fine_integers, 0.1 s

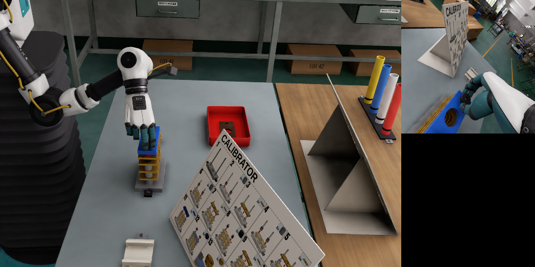R 446 -391 968, 0 0 -100, 14 -99 0, 21, tips 16 28 125, 24 63 125, 7 63 125, -10 43 56, -22 42 51. Base. Camera 498 -1347 1683, 8 81 -58, 100 -8 3
44590,-39142,96757,-31326,-2181,-24,2057,1632,2753,12461,2439,6313,12535,650,6306,12507,-1049,4250,5602,-2201,4197,5074,0,0,0

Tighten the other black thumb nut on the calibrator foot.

44506,-39158,96669,-30935,-5306,-10,2576,1632,2452,12461,2439,6713,12535,750,6706,12507,-1024,4236,5628,-2142,4156,5094,1,1,1
